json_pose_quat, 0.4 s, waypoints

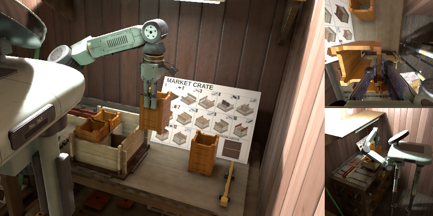R 498 -281 279, 0 0 -100, -99 17 0, 7. Base. Camera -379 -470 663, 90 15 -41, 19 -98 6
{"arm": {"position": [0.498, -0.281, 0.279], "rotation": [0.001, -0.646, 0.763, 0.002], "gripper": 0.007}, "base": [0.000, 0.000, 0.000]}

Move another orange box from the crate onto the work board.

{"arm": {"position": [0.510, -0.336, 0.251], "rotation": [0.000, -0.646, 0.763, -0.003], "gripper": 0.000}}
